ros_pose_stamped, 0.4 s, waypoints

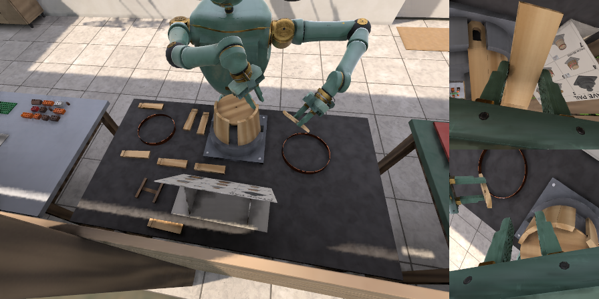R 513 165 360, 2 42 -91, 69 -66 -29, 30. L 446 345 198, 45 -58 -67, 89 32 32, 40. Base. Camera 1078 182 943, -51 -14 -85, -17 98 -6
right_pose: {position: {x: 0.5128, y: 0.1649, z: 0.3596}, orientation: {x: -0.907, y: -0.362, z: -0.089, w: 0.194}}
right_gripper: {position: 0.0296}
left_pose: {position: {x: 0.4462, y: 0.3449, z: 0.1981}, orientation: {x: 0.575, y: 0.711, z: -0.092, w: 0.394}}
left_gripper: {position: 0.0398}
base: {forward: 0.0000, left: 0.0000, turn_left: 0.000}

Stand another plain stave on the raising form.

right_pose: {position: {x: 0.5242, y: 0.1933, z: 0.3437}, orientation: {x: -0.909, y: -0.307, z: -0.124, w: 0.254}}
left_pose: {position: {x: 0.5104, y: 0.2796, z: 0.2396}, orientation: {x: 0.515, y: 0.678, z: -0.103, w: 0.514}}
left_gripper: {position: 0.0288}
base: {forward: 0.0000, left: -0.0001, turn_left: 0.000}
